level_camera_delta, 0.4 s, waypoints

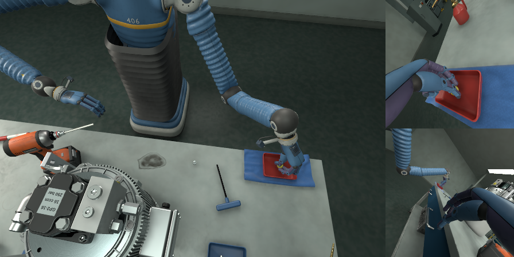R -417 795 505, 58 79 -21, 74 -61 -27, 30, tips 15 19 144, 23 64 142, 6 64 142, -11 65 137. L 364 808 258, 1 100 0, -61 0 80, 14, tips 14 -26 144, 24 -53 141, 6 -57 142, -9 -32 65. Camera 837, 1 88 47, 100 -1 0

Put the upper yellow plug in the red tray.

R500500500500502500499t500499500i500500500m500501500r500500500 L500502500499500500496t500498500i500500500m500503499r500500499
